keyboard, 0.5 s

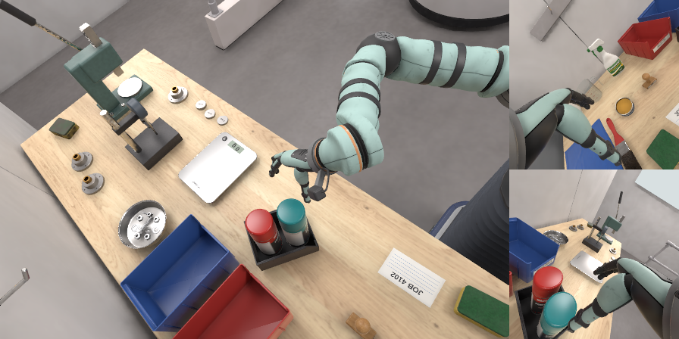R -44 584 302, -22 96 -18, -69 -2 72, 81, tips 12 -8 104, 18 86 105, 4 87 105. L 327 542 31, 0 100 0, 70 0 72, 81, tips 13 10 103, 18 -89 104, 3 -90 105. Camera 835, -17 85 50, 98 20 0

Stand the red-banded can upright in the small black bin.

R> d19 r5 w11
